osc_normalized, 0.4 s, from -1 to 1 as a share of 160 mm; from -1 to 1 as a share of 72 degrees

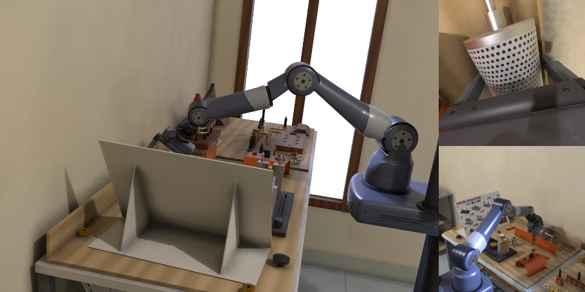R 799 136 72, 51 0 -86, 86 1 51, 110. Base. Camera 321 1685 634, 18 -94 -28, -97 -21 9

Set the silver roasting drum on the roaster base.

[0.029, -0.001, -0.050, 0.000, 0.000, 0.000, -1.00, 0.000, 0.000, 0.000]
